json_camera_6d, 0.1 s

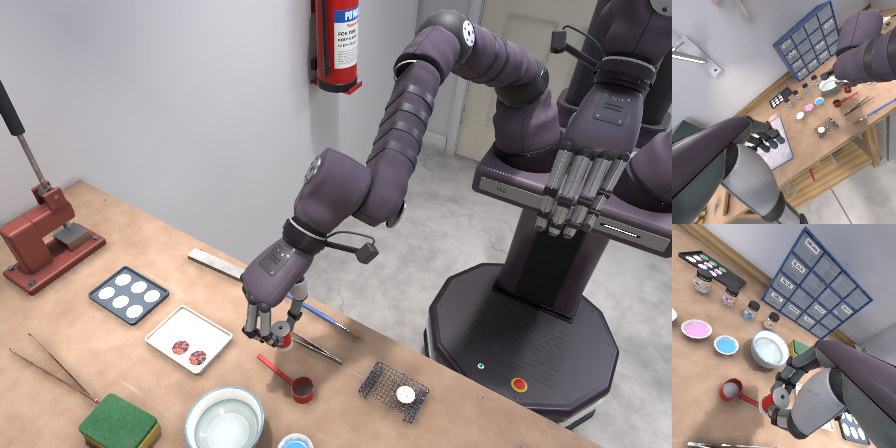R -84 162 752, -6 76 65, -74 41 -54, 10, tips 15 27 140, 24 52 141, 6 52 140, -10 36 58, -23 36 52. L 306 -39 674, 0 74 67, 54 -57 62, 114, tips 15 24 137, 21 -109 141, 4 -109 141, -13 -110 136, -28 -111 118. Camera 719, 0 -74 -67
{"right": {"position": [-0.084, 0.162, 0.752], "rotation": [0.674, 0.512, -0.532, -0.736, 0.410, -0.539], "gripper": 0.010, "thumb": [0.015, 0.027, 0.140], "index": [0.024, 0.052, 0.141], "middle": [0.006, 0.052, 0.140], "ring": [-0.010, 0.036, 0.058], "little": [-0.023, 0.036, 0.052]}, "left": {"position": [0.306, -0.039, 0.674], "rotation": [-0.842, -0.360, 0.402, 0.540, -0.566, 0.623], "gripper": 0.114, "thumb": [0.015, 0.024, 0.137], "index": [0.021, -0.109, 0.141], "middle": [0.004, -0.109, 0.141], "ring": [-0.013, -0.110, 0.136], "little": [-0.028, -0.111, 0.118]}}

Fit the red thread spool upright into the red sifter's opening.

{"right": {"position": [-0.069, 0.182, 0.738], "rotation": [0.674, 0.513, -0.531, -0.735, 0.394, -0.552], "gripper": 0.000, "thumb": [0.016, 0.036, 0.138], "index": [0.023, 0.047, 0.139], "middle": [0.006, 0.049, 0.139], "ring": [-0.010, 0.036, 0.058], "little": [-0.023, 0.036, 0.052]}, "left": {"position": [0.306, -0.039, 0.674], "rotation": [-0.842, -0.361, 0.401, 0.540, -0.565, 0.624], "gripper": 0.114, "thumb": [0.015, 0.024, 0.137], "index": [0.021, -0.109, 0.141], "middle": [0.004, -0.109, 0.141], "ring": [-0.013, -0.110, 0.136], "little": [-0.028, -0.111, 0.118]}}
